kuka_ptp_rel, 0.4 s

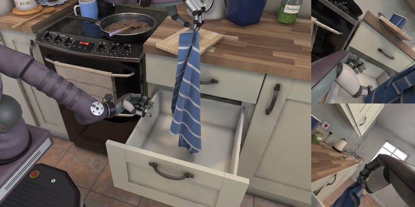R joints 57 -15 17 93 108 -34 -113, 401 -683 1103, 18 -56 -81, 25 -77 59, 0, tips 14 42 138, 21 44 141, 4 48 141, -13 43 136, -28 45 121. L joints -76 80 -6 71 62 -42 34, 411 -531 731, 25 -91 -33, -96 -27 -1, 50, tips 15 -10 140, 21 -74 140, 4 -74 141, -12 -75 136, -27 -78 121. Torso joints 328. Camera -300 -817 1391, 72 26 -64, 34 -94 0

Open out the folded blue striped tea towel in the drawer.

R: PTP_REL {A1 9.21, A2 -1.12, A3 6.08, A4 0.27, A5 3.93, A6 2.55, A7 -1.51}
L: PTP_REL {A1 -0.57, A2 -1.59, A3 0.22, A4 1.52, A5 0.45, A6 -1.11, A7 0.94}
L: GRIP(40.8)
L: SET_thumb({thumb_x -0.2, thumb_y -4.3, thumb_z -0.8})
L: SET_index({index_x 0.0, index_y 4.1, index_z -0.4})
L: SET_middle({middle_x 0.0, middle_y 2.5, middle_z -0.4})
L: SET_ring({ring_x 0.0, ring_y 4.9, ring_z 0.0})
L: SET_little({little_x 0.1, little_y 5.1, little_z -0.1})
